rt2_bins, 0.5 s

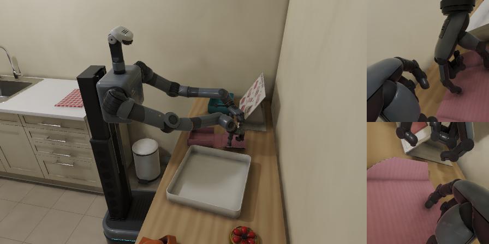R 699 85 866, 0 -1 -100, 75 66 -1, 46, tips 17 4 121, 28 89 121, 6 44 75, -13 40 66. L 717 197 922, 23 -27 -94, -61 71 -35, 28, tips 18 -16 107, 27 -77 109, 6 -44 75, -13 -40 67. Base. Camera 550 -1271 1851, -11 84 -53, 99 12 -3

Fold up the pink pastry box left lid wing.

0 128 127 128 128 128 128 136 127 129 128 128 127 128 128 128 128 128 128 128 130 128 126 128 128 128 181 127 128 128 128 128 128 128 128 128 128 128 128 128 128 128
